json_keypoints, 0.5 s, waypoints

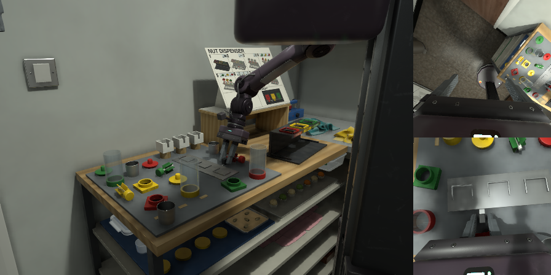R 294 -438 27, 18 40 -90, 91 -41 0, 25. L 520 202 458, 0 0 -100, 0 -100 0, 110. Base. Camera 27 487 411, 33 -90 -30, -94 -34 -1
{"right": {"points": [273.2, -486.0, 135.0, 273.9, -429.1, 27.0, 314.7, -447.4, 26.9]}, "left": {"points": [519.8, 201.5, 577.9, 519.7, 136.6, 457.9, 519.7, 266.6, 458.0]}, "base": [0.0, 0.0, 0.000]}

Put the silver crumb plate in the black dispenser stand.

{"right": {"points": [270.3, -485.8, 156.5, 279.4, -432.8, 48.4, 303.8, -443.8, 48.3]}, "left": {"points": [519.4, 202.3, 578.2, 519.4, 137.3, 458.3, 519.4, 267.3, 458.2]}, "base": [0.0, 0.1, 0.000]}
